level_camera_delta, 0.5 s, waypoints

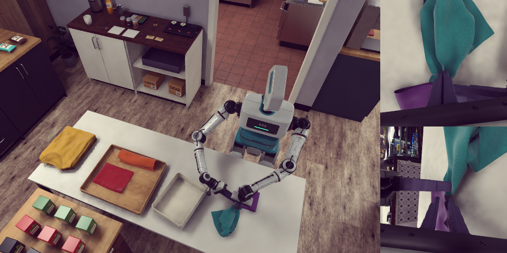R 295 1686 753, 80 47 -38, -42 88 20, 23. L 300 1699 707, -10 99 4, -92 -11 37, 2. Base. Camera 1721, 0 77 64, 100 1 0

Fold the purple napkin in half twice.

R502502500500500500487 L500500500500500500499 B500500500
